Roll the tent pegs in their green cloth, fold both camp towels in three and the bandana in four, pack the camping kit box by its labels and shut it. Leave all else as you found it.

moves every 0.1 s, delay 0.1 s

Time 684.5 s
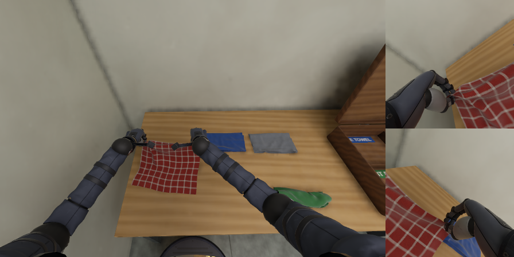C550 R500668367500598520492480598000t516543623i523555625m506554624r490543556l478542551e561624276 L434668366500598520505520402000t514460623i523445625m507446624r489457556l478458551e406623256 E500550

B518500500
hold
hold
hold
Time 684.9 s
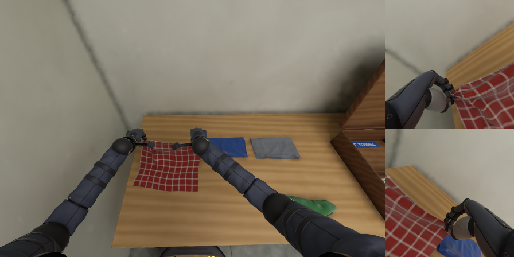C550 R500668367500598520492480598000t516543623i523555625m506554624r490543556l478542551e561624277 L434668366500598521505521402000t514460623i523446625m507446624r489457556l478458551e406623257 E500550

hold
hold
hold
R501500500
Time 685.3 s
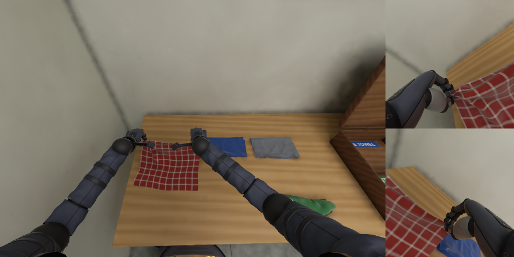C550 R500668367500598520492480598000t516543623i523555625m506554624r490543556l478542551e561624276 L434668366500598521505521402000t514460623i523445625m507446624r489457556l478458551e406623257 E500550

hold
hold
L500500500
hold
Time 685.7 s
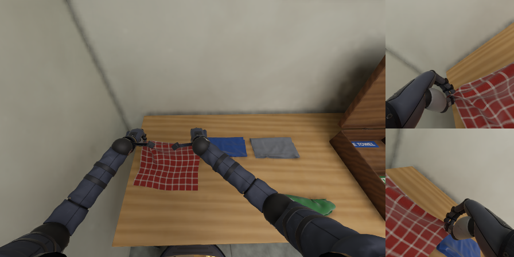C550 R500668368500598521492479597000t516543623i523555625m506554624r490543556l478542551e561624277 L434668367500598521505521402000t514460623i523446625m507446624r489457556l478458551e406624258 E500550

hold
hold
hold
hold
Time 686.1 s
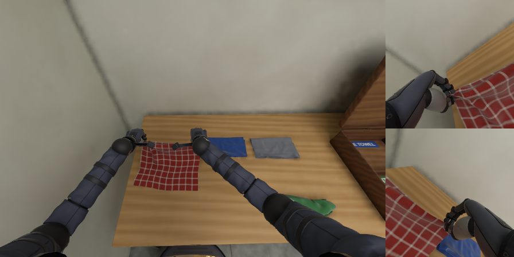C550 R500668367500598521492479598000t516543623i523555625m506554624r490543556l478542551e561624277 L434668366500598521505521402000t514460623i523446625m507446624r489457556l478458551e406623257 E500550

R500499500 L500499500
Re501504501 Le498504501
Re502508502 Le497508501
Re502511502 Le497510501
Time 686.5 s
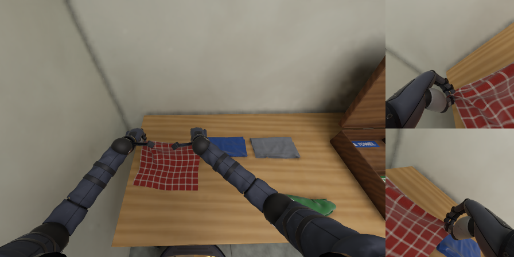C550 R500666367500598521492479598000t516543623i523555625m506554624r490543556l478542551e561624277 L434666366500598521505521402000t514460623i523446625m507446624r489457556l478458551e406623257 E500550

Re501511502 Le496510502
R500499500e502513503 L500499500e496512502
Re502515504 Le496514503
Re502517504 Le495516503
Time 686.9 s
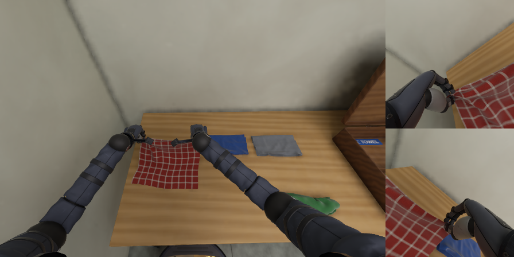C550 R500659367500598521492479597000t516543623i523555625m506554624r490543556l478542551e562623278 L434659366500598521505521402000t514460623i523446625m507446624r489457556l478458551e404622258 E500550

Re502517505 Le495516504
Re501517505 Le496516504
Re500517505 Le496516504
Re500517506 Le496516505
